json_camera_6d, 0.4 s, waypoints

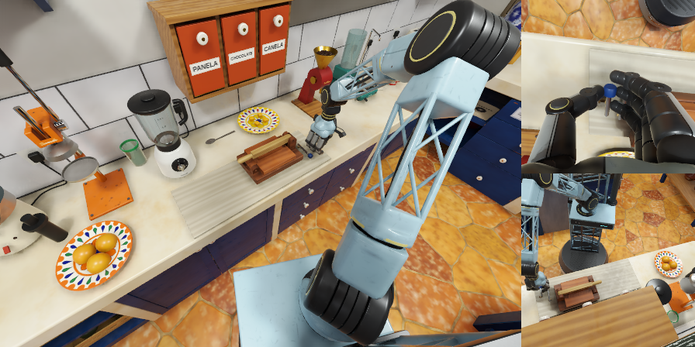R 286 -133 1040, 0 61 79, -79 48 -37, 17, tips 0 -18 175, 30 11 175, 0 23 178, -30 15 176. Camera 795, 0 -62 -78
{"arm": {"position": [0.286, -0.133, 1.040], "rotation": [0.607, 0.628, -0.487, -0.795, 0.477, -0.375], "gripper": 0.017, "thumb": [0.000, -0.018, 0.175], "index": [0.030, 0.011, 0.175], "middle": [0.000, 0.023, 0.178], "ring": [-0.030, 0.015, 0.176]}}

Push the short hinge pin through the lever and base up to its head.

{"arm": {"position": [0.233, -0.127, 0.978], "rotation": [0.599, 0.629, -0.495, -0.800, 0.468, -0.374], "gripper": 0.002, "thumb": [0.000, -0.006, 0.170], "index": [0.030, 0.011, 0.175], "middle": [0.000, 0.008, 0.173], "ring": [-0.030, 0.012, 0.175]}}
